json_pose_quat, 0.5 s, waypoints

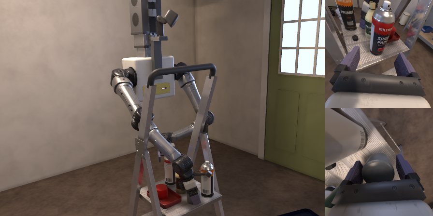R 672 -187 747, 15 27 -95, 87 -50 0, 81. L 368 -123 821, 84 -47 -25, -49 -87 0, 88. Base. Camera 1568 -939 1465, -81 54 -23, 56 83 -4
{"right": {"position": [0.672, -0.187, 0.747], "rotation": [0.079, -0.855, -0.495, -0.135], "gripper": 0.081}, "left": {"position": [0.368, -0.123, 0.821], "rotation": [0.153, 0.766, -0.201, 0.591], "gripper": 0.088}, "base": [0.000, 0.000, 0.000]}

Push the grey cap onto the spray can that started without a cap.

{"right": {"gripper": 0.025}, "left": {"rotation": [0.153, 0.767, -0.200, 0.590]}}
